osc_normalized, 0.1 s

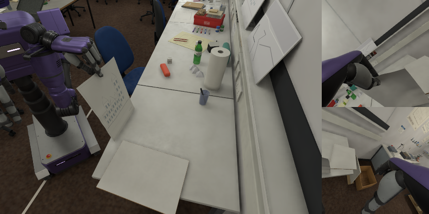R 661 52 435, 0 0 -100, 100 0 0, 168, tips 26 -18 216, 37 182 218, 7 183 219, -22 184 213, -49 181 180. L 597 432 398, 31 37 -87, -56 -67 -49, 0, tips 23 -66 219, 29 -89 220, 11 -79 109, -17 -75 98, -39 -73 89. Camera 1433 297 977, -58 36 -73, 53 85 0

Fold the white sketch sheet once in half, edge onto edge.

[0.000, 0.000, 0.000, 0.000, 0.000, 0.000, -1.00, 0.000, 0.000, 0.000, 0.000, 0.000, 0.000, 0.000, 0.000, 0.000, 0.000, 0.000, 0.000, 0.000, 0.000, 0.000, 0.000, 0.000, 0.000, 0.000, 0.000, 0.000, 1.00, 0.000, 0.000, 0.000, 0.000, 0.000, 0.000, 0.000, 0.000, 0.000, 0.000, 0.000, 0.000, 0.000, 0.000, 0.000]
